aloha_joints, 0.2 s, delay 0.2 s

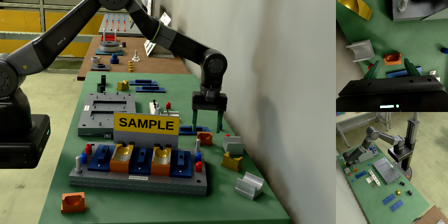R joints 0 59 55 0 66 98, 712 -69 920, 0 0 -100, -99 15 0, 68. Torso joints 487. Base. Camera 423 -1146 1412, 13 92 -37, 99 -12 6
[0.006, 1.022, 0.960, 0.000, 1.158, 1.714, 0.62, 0.487, 0.000, 0.000, 0.000]

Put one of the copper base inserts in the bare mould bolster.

[0.004, 1.024, 0.968, 0.000, 1.148, 1.715, 0.62, 0.487, 0.000, 0.000, 0.000]
